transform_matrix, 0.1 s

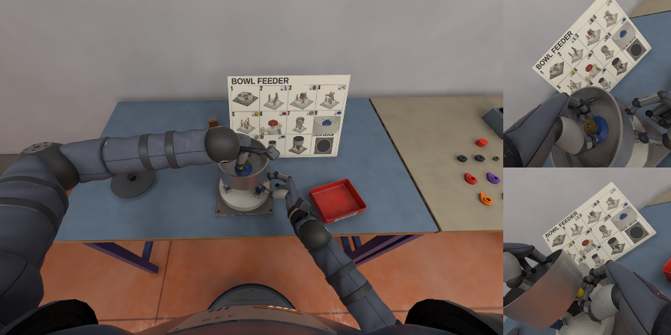R 468 -39 106, 46 83 -31, 88 -48 0, 15, tips 15 31 124, 24 60 125, 6 61 125, -10 44 55, -22 42 50. L 503 27 163, 0 1 -100, -98 18 0, 29, tips 16 -24 124, 25 -67 126, 6 -70 125, -10 -43 56, -22 -42 51. Base. Head 0 55. Camera 122 0 680, 57 0 -82, 0 -100 0
right matrix: 0.152 0.876 0.457 0.468 0.269 -0.482 0.834 -0.039 0.951 -0.004 -0.309 0.106; gripper: 0.015; thumb: 0.015 0.031 0.124; index: 0.024 0.060 0.125; middle: 0.006 0.061 0.125; ring: -0.010 0.044 0.055; little: -0.022 0.042 0.050
left matrix: -0.182 -0.983 -0.001 0.503 -0.983 0.182 0.007 0.027 -0.007 0.002 -1.000 0.163; gripper: 0.029; thumb: 0.016 -0.024 0.124; index: 0.025 -0.067 0.126; middle: 0.006 -0.070 0.125; ring: -0.010 -0.043 0.056; little: -0.022 -0.042 0.051
base: 0.000 0.000 0.000
head: -0.001 0.959

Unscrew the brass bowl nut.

right matrix: 0.153 0.877 0.456 0.468 0.270 -0.481 0.834 -0.039 0.951 -0.005 -0.310 0.106; gripper: 0.000; thumb: 0.015 0.041 0.121; index: 0.022 0.056 0.123; middle: 0.006 0.055 0.123; ring: -0.010 0.043 0.056; little: -0.022 0.042 0.051
left matrix: -0.588 -0.809 0.000 0.502 -0.809 0.588 -0.002 0.027 0.001 -0.001 -1.000 0.163; gripper: 0.035; thumb: 0.015 -0.023 0.124; index: 0.024 -0.072 0.126; ring: -0.010 -0.042 0.060; little: -0.022 -0.040 0.055
base: 0.000 0.000 -0.001
